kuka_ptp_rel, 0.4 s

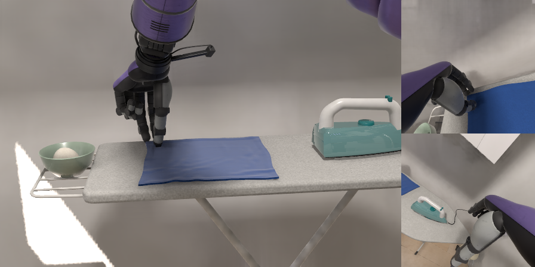R joints 112 15 -81 107 74 -99 89, 662 32 1215, 0 0 -100, 100 0 0, 168, tips 26 -18 216, 37 182 218, 7 183 219, -22 184 213, -49 181 180. L joints -58 139 13 64 124 -22 27, 948 784 906, 0 0 -100, -94 -35 0, 30, tips 26 -51 218, 41 -107 220, 11 -107 219, -17 -70 116, -38 -69 104. Torso joints 444. Camera -534 748 1351, 96 -6 -29, -7 -100 -3

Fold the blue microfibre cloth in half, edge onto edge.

L: GRIP(20.7)
L: SET_index({index_x 0.0, index_y 7.5, index_z -0.1})
L: SET_middle({middle_x 0.0, middle_y 6.2, middle_z 0.1})
